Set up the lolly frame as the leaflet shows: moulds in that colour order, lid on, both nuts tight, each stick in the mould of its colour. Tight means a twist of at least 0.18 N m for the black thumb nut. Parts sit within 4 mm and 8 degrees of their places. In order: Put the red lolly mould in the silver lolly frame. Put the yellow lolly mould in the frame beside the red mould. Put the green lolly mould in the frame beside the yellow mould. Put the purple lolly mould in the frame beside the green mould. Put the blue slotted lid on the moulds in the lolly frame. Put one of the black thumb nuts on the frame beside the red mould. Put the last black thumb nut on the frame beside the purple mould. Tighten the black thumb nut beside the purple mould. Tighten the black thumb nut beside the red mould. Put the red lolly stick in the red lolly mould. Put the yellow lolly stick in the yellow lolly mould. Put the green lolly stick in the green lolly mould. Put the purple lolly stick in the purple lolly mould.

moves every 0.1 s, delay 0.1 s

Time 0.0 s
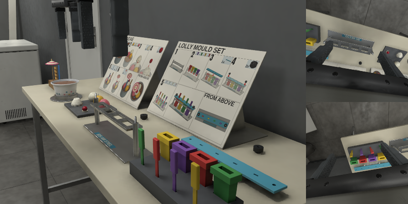C516 R482517367500600500447500585110e452455302 L445521460500600500446500584110e379485484

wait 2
R501499498500501500500
R504498494500503499500
R506497490501505498500
R507496487501508498500
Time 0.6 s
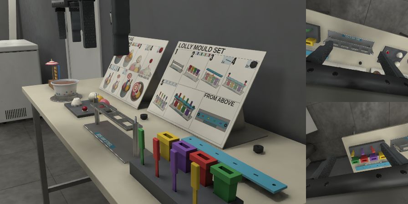C516 R483517365501600501450500587110e451455300 L445521460500600500446500584110e379485484

R509495484501510499500e492499489
R511495480501511498500e490499487
R512494476502513498500e490502483
R512495473503515498500e489504480
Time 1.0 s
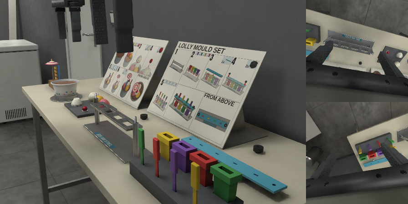C516 R488514356504600503466499594110e448456294 L445521460500600500446500584110e379485484

R512495470503517498500e488506479
R511496468503518498500e487508478
R510498466504519499500e486509477
R509501465505519500500e486512476
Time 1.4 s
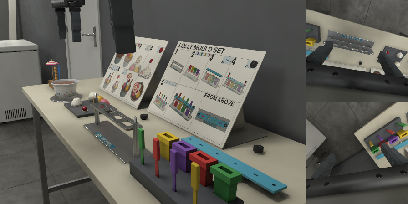C516 R492513345508600506489495599110e443458286 L445521460500600500446500584110e379485484

R507504464505520500500
R506507465505520501500
R504510467506520503500
R503514470507520504500
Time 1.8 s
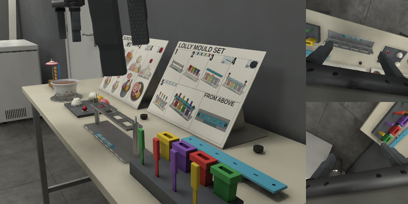C516 R495515329509599513519486597110e438465275 L445521460500600500446500584110e379485484

R501518474507520505500e492525479
R500521479507519506500e495529481
R500524485507517506500e498530484
R499526490507515507500e500531487
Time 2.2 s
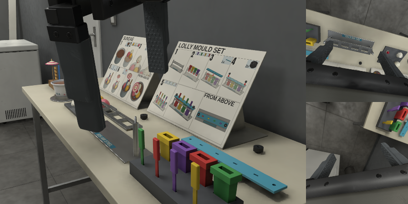C516 R496523318506597522548478585110e434477266 L445521460500600500446500584110e379485484

R499527496506514508500e505531491
R499527502505513509500e508531494
R499527508505511509500e510530497
R498526514504509509500e511529499
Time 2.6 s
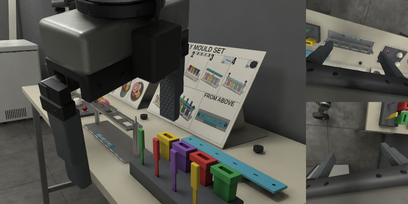C516 R495535318499595531567478571110e436490261 L445521460500600500446500584110e379485484

R498524518503508508500e515526503
R499521521501506508500e517524505
R499519523500505507500e519519508
R499516525498504506500e519514511
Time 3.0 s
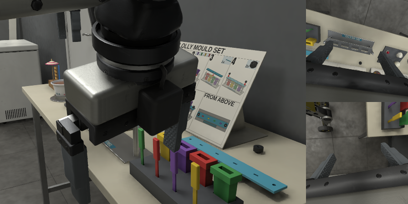C516 R495545326491593534577485562110e442502263 L445521460500600500446500584110e379484484

R499513525497503505500
R500510524496503504500
R500508523495503503500e519504514 Le500500499
R500505521494502501500e518499515
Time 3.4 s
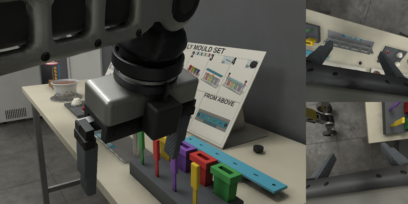C516 R494551337486594530581493559110e451508268 L445521460500600500446500584110e379485484

R501502522493502500500e519494516 Le500500500
R502502518493502499500e515493516
R503500513493503498500e513492514
R503499511493503498500e512490513 Le500498500
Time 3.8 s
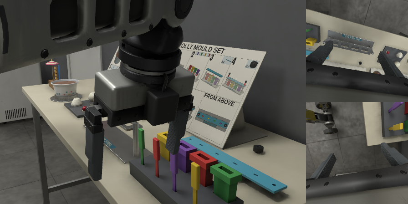C516 R495552345487597521583499556110e458506275 L445521460500600500446500584110e379484484

R503498509493502497500e511489514
R504497507493503496500e508488511
R504496505493503496500e507489510
R504495503494503497500e506491509
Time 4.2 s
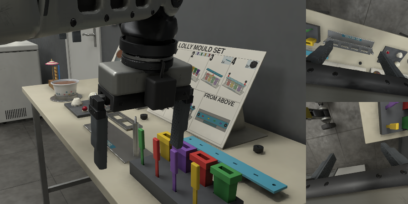C516 R497551348493599511585501552110e463501280 L445521460500600500446500584110e379484484

R504496502495503497500e504490507
R504496501495502497500e503490506
R504496501496501497500e503492506
R503497500497502498500e502494504
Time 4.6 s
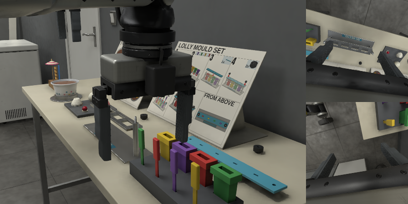C516 R498549349497600503587501549110e465497284 L445521460500600500446500584110e379484484

R502498500498502498500
hold
hold
hold
B500500505
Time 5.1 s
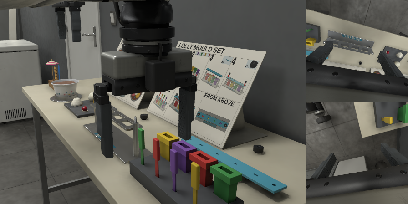C516 R499548349500600500588500547110e466495285 L445521460500600500446500584110e379484484

B500500516
B500500530
R500499501 L499500501 B500500543
B500500554
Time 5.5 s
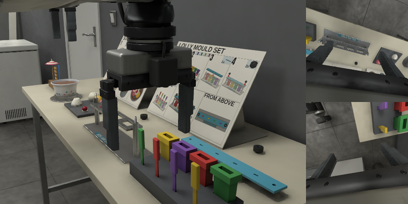C516 R500548358500600501585500553110e469495290 L439521465500600500441500581110e374484484

R500500501 L499500501 B500500563
R500500501 B500500570
R500500501 B500500573
B500500572
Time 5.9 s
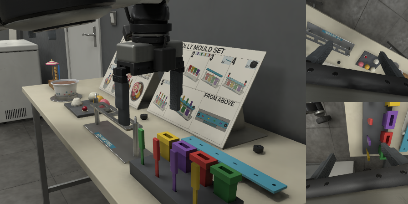C516 R499548385500600500573500569110e482495311 L417521478500600500426500568110e351484484

B500500569
B500500564
B500500555
B500500544
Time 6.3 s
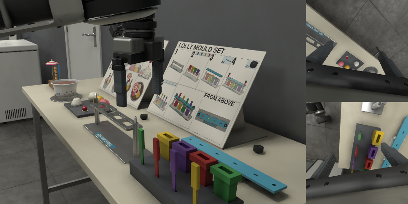C516 R492548415500600500555500583110e493495342 L391521487500600500413500550110e322484477

B500500531
R501500499 L501500499 B500500517
B503500505
R501500498 L502500500 B515500500
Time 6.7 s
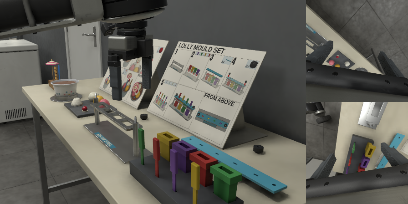C516 R489548423500600500550500587110e494495351 L384521488500600500410500544110e316484474

B531500499
B543500500
R501502503499500500500 B547500500
B542500500
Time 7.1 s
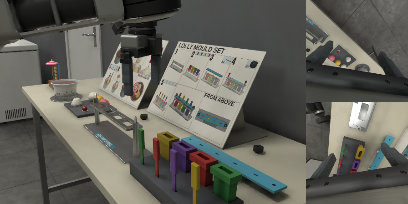C516 R496548435500600500550500586110e499495360 L391521501500600500410500544110e321484485

B529500500
L499499498 B512500500
B503500493
B504500480
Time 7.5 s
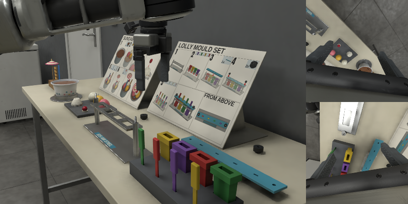C516 R501548443500600500551500586110e505495372 L396521510500600500411500545110e328484497

L501500500 B510500465
R502501501 B516499452
R501500499 L502500500 B520499441
B522499434
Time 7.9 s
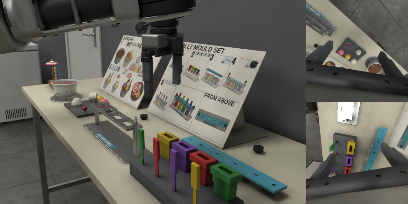C516 R508548433500600500560500580110e504495363 L413521512500600500416500555110e340484504

B523499429
B524498428
B524498430
B522499435
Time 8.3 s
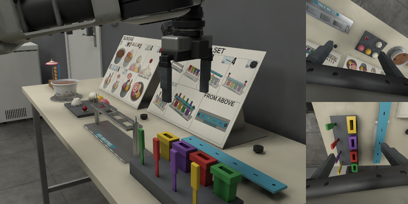C516 R520548412500600500576500565110e501495345 L444521509500600500430500571110e371484518

B519499442
B515499452
B511499465
B506500479
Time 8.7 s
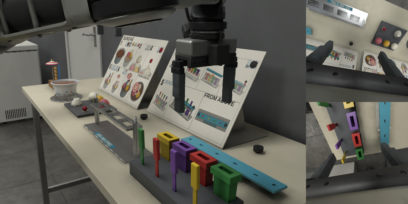C516 R526548393500600500586500550110e495495328 L468521502500600500444500583110e402484524

R499499501 L499500501
R499499502 L498500501
hold
hold
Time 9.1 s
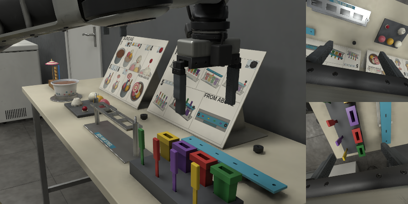C516 R526548392500600500587500549110e494495328 L469521502500600500445500583110e403484524

hold
hold
R499513501500500500483 L489503510500495500492
R499527503500500500460 L477506520500490500479
R498539504500499500460 L467510527500486500500
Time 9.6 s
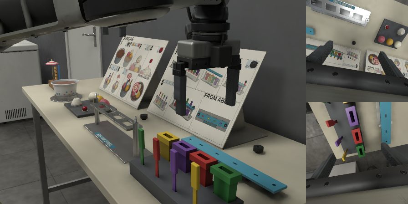C516 R526550392500600500587500549110e494496328 L468521503500600500442500582108e401485526

R499543504501499500470 L462512531500484500488
R499538503501499500500 L461512532500483500500
R499527502 L462511532500483500487
R499514500 L462512532500483501500
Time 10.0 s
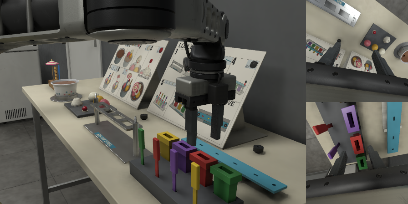C516 R526569394499600501586500551050e496501330 L450526518501600500423500564065e379491533

L461514532500483501488e458511504
R500500500 L460514532500483500500e456511501
L462511531500484500494e459510498
L470509525500487500500e471508497
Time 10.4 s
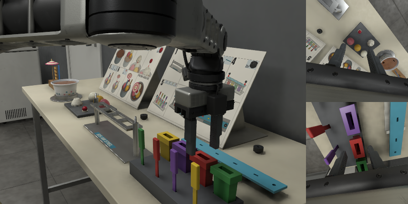C516 R526571394500600501586500551050e496501329 L435532530500600500410500544052e365495534

L480506518500490500500e482508498
L490503509e492505499
L497501503e498499499
Re500498501 Le501499500
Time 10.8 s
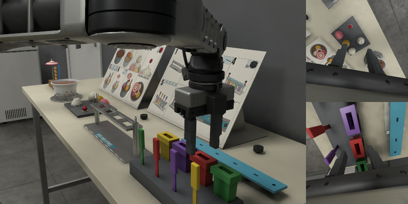C516 R525571394500600501586500551050e496501329 L425535538501600500405501531046e355498533

hold
hold
R501507500499500500500
R501513501
